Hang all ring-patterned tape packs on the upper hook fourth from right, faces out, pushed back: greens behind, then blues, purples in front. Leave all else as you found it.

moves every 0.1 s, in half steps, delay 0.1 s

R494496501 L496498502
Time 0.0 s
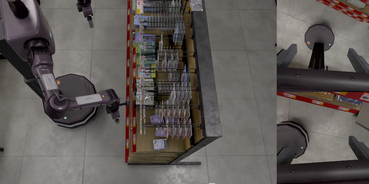C568 R472880365500600500531500405110e414770341 L438789479500600500531500405110e375710530

B500498495
L496500502 B499495483
R497498498 B497490467
B495485452
B495481442
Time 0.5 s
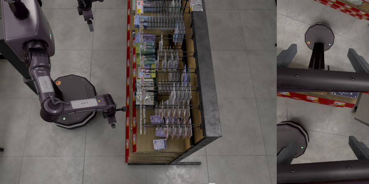C568 R464880350499600500522500403110e403770331 L440790467500600500522500403110e382710522

B494479435
B494478433
B494480437
B495482444
B496486455
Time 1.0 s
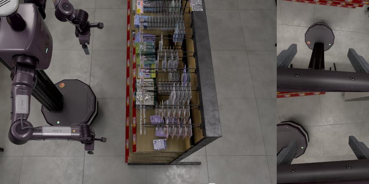C568 R432880310500600501497501400110e371770309 L438789429500600500497500400110e397710501

B497491470
B499496486
hold
hold
hold
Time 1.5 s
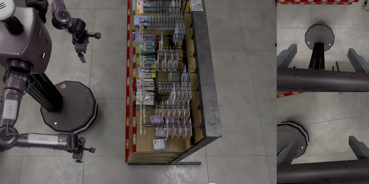C568 R426880306500600500493500400110e364770306 L438789425500600500493500400110e400710495

hold
hold
hold
hold
hold
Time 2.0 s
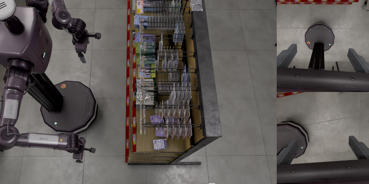C568 R426880305500600500493500400110e363770306 L437789424500600500493500400110e400710495

hold
hold
R496502502 L496504502
R494510501e504510501 L494512501e503514492
R494520501e502526501 L496522502e500528493
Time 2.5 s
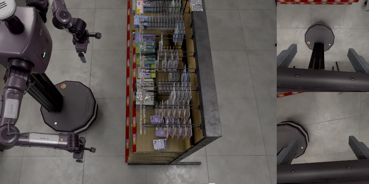C568 R426882305500600500493500400110e364771306 L438792424500600500493500400110e400711495

R496532502e503536500 L498532503e500538493
R499540502e509536502 L498542503e502542494
R498548503e513536502 L498550503e506544495
R498546503e512534501 L498548503e506544495
R496542502e509536502 L498544503e505542494
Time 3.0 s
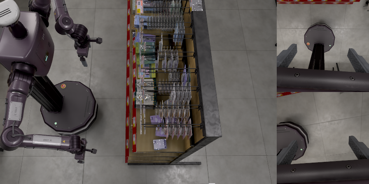C568 R426895305500600500493500400110e365781306 L438804424500600500493500400110e401722495

R497534500e504536501 L498538503e502540494
R496534502e504536501 L498538503e502540494
R496536502e506536502 L498538503e502540494
R496536502e504536501 L498538503e502540494
R497536500e504536501 L499538502e502540494
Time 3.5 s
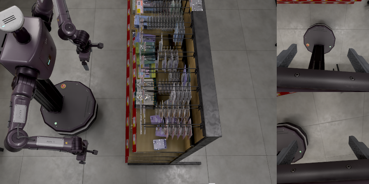C568 R426905305500600500493500400110e365792306 L438814424500600500493500400110e401733495

R496536502e504536501 L498536503e502540494
R496536502e504536501 L498538503e502540494
R496536502e504536501 L496538502e502540494
R496536502e506536502 L496538502e502540494
R499534502e504538501 L498538503e502540494
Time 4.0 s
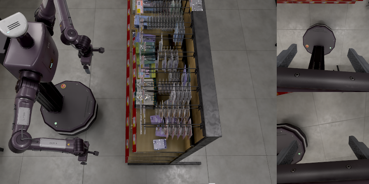C568 R426916305500600500493500400110e365803306 L438825424500600500493500400110e401744495

R499532502e503538500 L498536503e500540493
R496536502e504536501 L498538503e500540493
R496536502e504536501 L498538503e502540494
R496536502e504536501 L498536503e502540494
R497530500e500538500 L499532502e499540494
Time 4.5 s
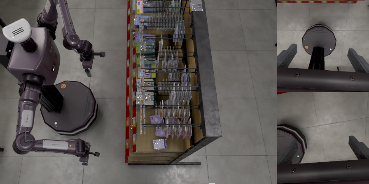C568 R426927305500600500493500400110e365814306 L438836424500600500493500400110e401755495

R499522502e496538499 L499524502e495534494
R496510502e498522499 L496512502e498520493
Re500504500
R496498502 L498500503
hold
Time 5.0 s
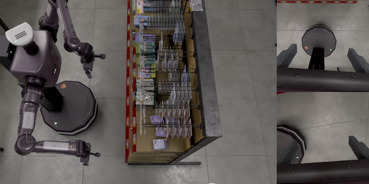C568 R426930305500600500493500400110e363820306 L438839424500600500493500400110e400760495

hold
hold
R504484505500500493460e467540498 L496500502500476500500
R512470514501500488460e435602497 L496500502500452500500
R514466518501498486460e440620507 L496498502500444500500
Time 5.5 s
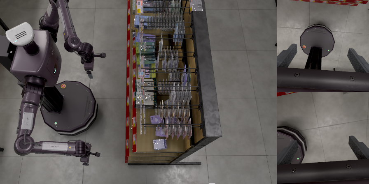C568 R429926307506600501493502400105e356831305 L437839424500600500516500401110e401761495

R510462517499498484500e452576511 L499498502500438500500
R521442525501500476467e456542512 L500500503500418500500
R538422533501500468500e457524511 L499502504500402500500
R541414535501498466500e463510510 L498500503500396500500e520512497
R543412539502498464500e467506508 L498500503501394498500e508506496
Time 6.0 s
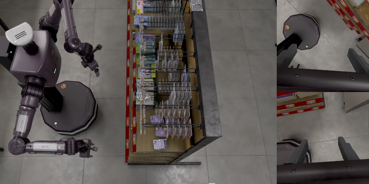C568 R437910314529596502495503400064e343845309 L438840424499600500580501440110e407764496

R543412539505498464500e473514510 L496498502501394498500e501500496
R543412539505498464500e479524512 L496498502500394500500e502502497
R543410537502498464500 L499500502498394499500e502502497
R543408537502500464500 L500500503498392499500e498498496
R545406536502500464500 L498500503500392500500e501500496
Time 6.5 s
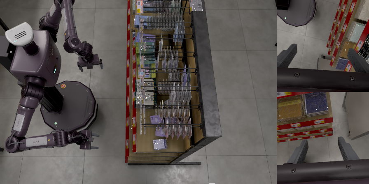C568 R449885324560580504497507400064e338851312 L438840424500600500593500537110e407764496

R545406536502498464500 L498500503500394500500e502500494
R543410537503498462500 L499500502500394500500e502500494
R541410538503498462500 L499498502500394500500e504502495
R540410540502498464500e514522505 L496498502501394498500e501502496
R540410540502498464500e518520503 L496500505501394498500e498498496
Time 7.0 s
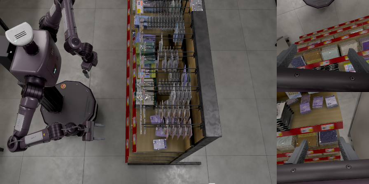C568 R461860333583555506502509400064e340855313 L438839424500600500517500599110e407764496

R540410537503498462500e514510501 L498500503500394500500e500500497
R538406536503498462500 L498498503500392500500e500500497
R537404535502498464500 L498498503500394500500e504502498
R535404533502498464500 L496500502500394500500e502500497
R535406536503498462500 L498500503500394500500e501502496
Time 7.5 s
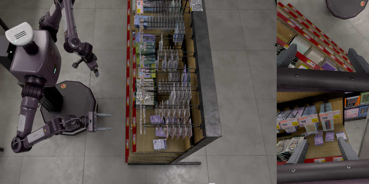C568 R473835343597524509507510401064e344855312 L438840424500600500425500566110e407764496

R535406536503498462500 L498500503501392498500e501502496
R534406538502498464500 L499498502500392500500e498498496
R535414541501498466500 L500500507498406499460
R536434552500498473500 L507508525497440498460
R537452560502500481500 L516516539495468496460
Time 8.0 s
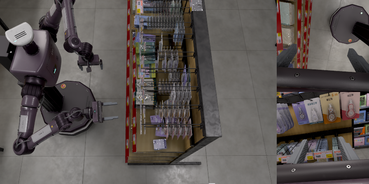C568 R483812353599492511511509401064e353841307 L438840426501600499401501484110e409765499

R538468563501500488500 L522518551495478494500e506512549
R536484566499500494500e557346510 L525518561493478492500
R532494574e571368528 L525518563493476492468
R538500583e587382544 L531522573494472491500
R544500585 L536524579493468490500
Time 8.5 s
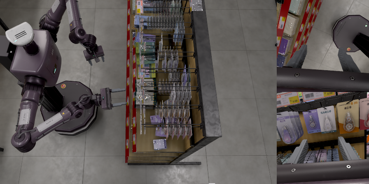C568 R496808375599487510511508401064e371802311 L447847444510599494409506458064e410770516

R538502576 L536526582493468490500
R525500556 L535528583493468490500
R509498529 L532528581493468490500e483534567
L533528579493468490500e481536563
L536526579491468488500e481540558
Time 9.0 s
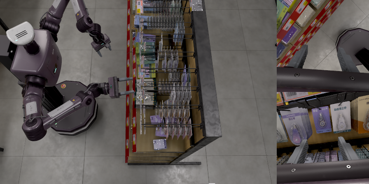C568 R501808385599487510511508401064e383792319 L457854465520598491425509434064e406780536

L541526583493466490500e481540556
L540526584492466491500e480542550
L538526583492468491500e477542548
L535524583493468490500
R497498500 L534522582494466488500
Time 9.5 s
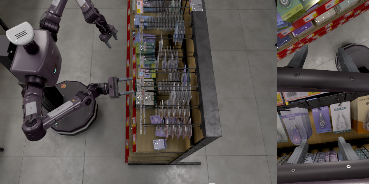C568 R501808385599487510512508401064e383792319 L470862490533594492453508412064e399792551

R497498500501500498500 L534524582493466490500
L535526583493468490500
L535526583493468490500
L534524582493468490500
L534524582493468490500e485550521
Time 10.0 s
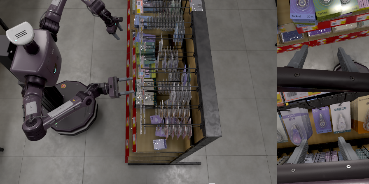C568 R501808385599487510512509401064e383791319 L480870513543590496483504401064e392806560

L533524579493468490500e483548520
R497498498 L527520565494474491500e489532512
L521512543496482492500e496520505
L509504522498490496500
hold
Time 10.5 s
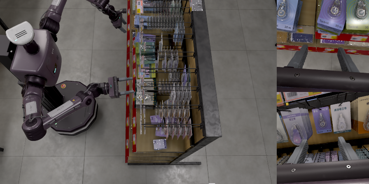C568 R501808385599487510512509401064e383792319 L486874526548587500502500400064e389815563

hold
hold
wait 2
R496498499 L497496498
R494498498 L496496495
hold
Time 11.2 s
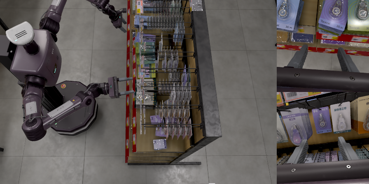C568 R501808385599487510512509401064e383792319 L486874526549587501501500400064e389815563

R497498498
hold
hold
R483500472
R466502442
R454500421500500500500
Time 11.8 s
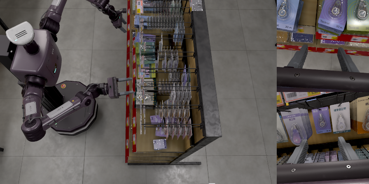C568 R499808381599487510512508401064e377796314 L486874526549587500501500400064e389815563

R450498413
R455500419
R463502433
R469502442
R470500453e466632505
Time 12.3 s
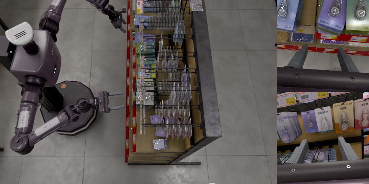C568 R487808360599487511512508401064e357830305 L485873525549587501501500400064e389815563

R473498463e480604513
R484498478e493550510
hold
hold
hold
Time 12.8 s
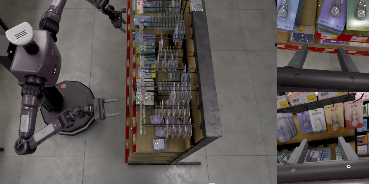C568 R484809354599487511512508401064e354844307 L486874525549587501501500400064e389815563

L497498500
Re508516503
Re516536509
Re518542513
Re521544515
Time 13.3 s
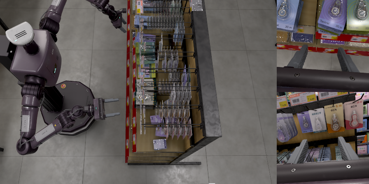C568 R484808354599487510512508401064e356851309 L486873525549587501501500400064e389815563

Re523552519
Re521544518
hold
hold
R510498527
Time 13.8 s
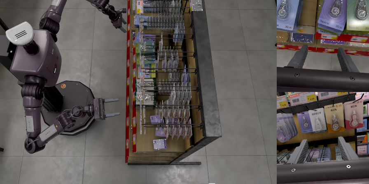C568 R484809354599487510512508401064e360860313 L486874525549587501501500400064e389815563

R525498553
R537498565e569490504
R542498571
R542498581
R542498584
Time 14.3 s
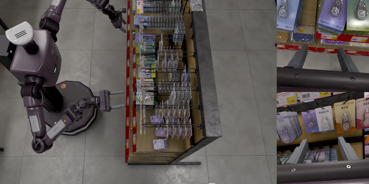C568 R493808369599487510511508401064e380860316 L486874525549587501501500400064e389814563

R537496575
R528498556
R515500531
hold
hold
